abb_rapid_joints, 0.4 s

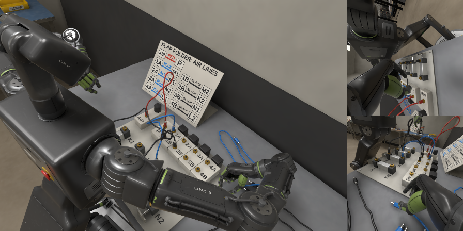R joints 72 70 -91 70 132 -98 -82, 331 -415 57, -50 7 -86, 6 100 5, 14, tips 15 26 124, 15 67 125, 6 44 74, -10 40 66, -21 39 59. L joints 89 87 -83 122 -38 82 51, 292 236 212, 31 -53 -79, 86 50 0, 13, tips 15 -27 124, 15 -67 125, 6 -44 74, -10 -41 66, -21 -39 60. Torso joints 420. Base. Camera -120 -462 826, 58 40 -71, 61 -79 6
T_ROB_R: MoveAbsJ [71.8,70.5,-90.9,70.2,131.9,-97.7,-82.0], vmax, fine, tool0;
T_ROB_R: g_MoveTo 14.4;
T_ROB_R: Set_thumb [14.5,25.8,124.0];
T_ROB_R: Set_index [15.1,66.9,125.3];
T_ROB_R: Set_middle [6.5,43.7,73.9];
T_ROB_R: Set_ring [-9.6,40.1,66.2];
T_ROB_R: Set_little [-21.4,39.0,59.3];
T_ROB_L: MoveAbsJ [89.2,86.7,-83.4,122.2,-37.9,81.7,51.1], vmax, fine, tool0;
T_ROB_L: g_MoveTo 12.7;
T_ROB_L: Set_thumb [14.6,-27.4,124.1];
T_ROB_L: Set_index [15.0,-66.6,125.2];
T_ROB_L: Set_middle [6.2,-43.6,74.1];
T_ROB_L: Set_ring [-10.0,-40.6,66.5];
T_ROB_L: Set_little [-20.9,-38.8,59.8];
Set_torso [419.9];
Set_base [0.0,0.0,0.0];

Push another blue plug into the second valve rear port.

T_ROB_R: MoveAbsJ [68.0,69.8,-92.1,67.4,131.4,-95.6,-80.8], vmax, fine, tool0;
T_ROB_R: Set_thumb [14.7,25.9,124.0];
T_ROB_R: Set_index [14.8,67.3,125.3];
T_ROB_R: Set_middle [6.4,43.6,74.0];
T_ROB_R: Set_ring [-9.7,40.1,65.6];
T_ROB_R: Set_little [-21.2,39.0,58.6];
T_ROB_L: g_MoveTo 12.6;
T_ROB_L: Set_thumb [14.3,-27.5,124.4];
T_ROB_L: Set_index [15.1,-66.5,125.4];
T_ROB_L: Set_middle [6.1,-43.8,74.4];
T_ROB_L: Set_ring [-10.0,-40.7,65.9];
T_ROB_L: Set_little [-20.7,-38.7,59.8];
